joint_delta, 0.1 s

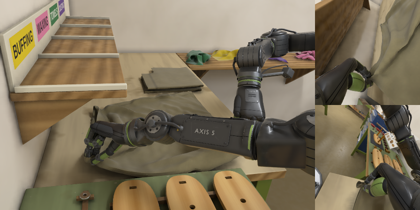R joints 78 -8 -86 78 93 -59 -27, 346 232 90, 0 0 -100, -31 95 0, 0, tips 14 37 125, 17 52 126, 6 45 63, -10 43 56, -22 42 51. L joints 66 54 -77 62 45 -17 6, 691 467 55, 46 36 -81, -86 39 -32, 0, tips 15 -36 126, 24 -51 126, 7 -50 127, -10 -43 56, -22 -42 51. Torso joints 380. Base. Camera 328 898 477, 37 -82 -44, -90 -43 5

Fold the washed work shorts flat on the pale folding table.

R522506497512514504518500t502514496i502487495m500500500r500500500l501499501 L480499539512440485542500t500484495i498507497m498509495r500500500l501501500 B500500500
